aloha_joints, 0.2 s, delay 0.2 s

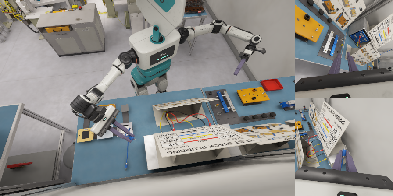R joints 67 65 -10 83 89 -97 -20, 534 -452 428, 69 40 -61, 51 -86 2, 14. L joints 75 84 -71 66 139 -83 -6, 480 476 225, 38 -70 -61, 5 -64 77, 24. Torso joints 372. Base. Camera 684 -440 1060, -40 23 -89, 52 86 -1
[1.310, 1.458, -1.246, 1.156, 2.424, -1.454, -0.112, 0.19, 1.174, 1.142, -0.169, 1.443, 1.552, -1.697, -0.354, 0.11, 0.372, 0.000, 0.000, 0.000]

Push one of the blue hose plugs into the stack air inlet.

[1.308, 1.459, -1.248, 1.157, 2.426, -1.451, -0.114, 0.19, 1.208, 1.166, -0.189, 1.708, 1.424, -1.612, 0.032, 0.00, 0.373, 0.000, 0.000, 0.000]
